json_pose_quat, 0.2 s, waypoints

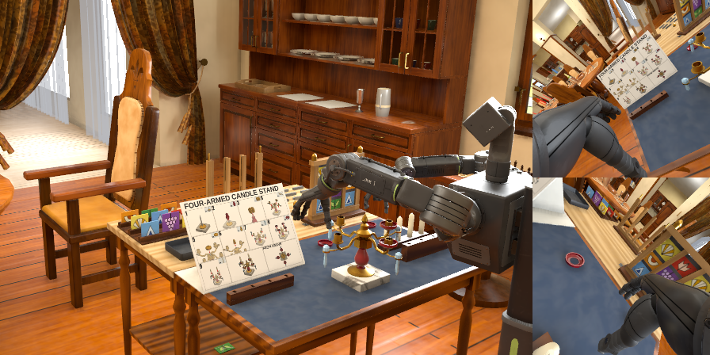R 605 -236 140, 0 -1 -100, 99 15 0, 70, tips 13 -2 104, 20 81 105, 5 81 105, -9 34 55, -18 34 49. L 341 454 333, 0 0 -100, -100 0 0, 81, tips 13 10 103, 18 -89 104, 3 -90 105, -11 -90 102, -24 -88 86. Base. Camera -667 1678 918, 67 -69 -28, -71 -70 3
{"right": {"position": [0.605, -0.236, 0.140], "rotation": [0.002, 0.654, 0.757, -0.003], "gripper": 0.070, "thumb": [0.013, -0.002, 0.104], "index": [0.020, 0.081, 0.105], "middle": [0.005, 0.081, 0.105], "ring": [-0.009, 0.034, 0.055], "little": [-0.018, 0.034, 0.049]}, "left": {"position": [0.341, 0.454, 0.333], "rotation": [0.001, 0.707, -0.707, 0.000], "gripper": 0.081, "thumb": [0.013, 0.010, 0.103], "index": [0.018, -0.089, 0.104], "middle": [0.003, -0.090, 0.105], "ring": [-0.011, -0.090, 0.102], "little": [-0.024, -0.088, 0.086]}, "base": [0.000, 0.000, 0.000]}

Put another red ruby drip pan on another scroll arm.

{"right": {"position": [0.676, -0.313, 0.091], "rotation": [0.003, 0.761, 0.649, 0.000], "thumb": [0.013, -0.003, 0.104], "little": [-0.017, 0.034, 0.048]}, "left": {"position": [0.341, 0.455, 0.332]}}
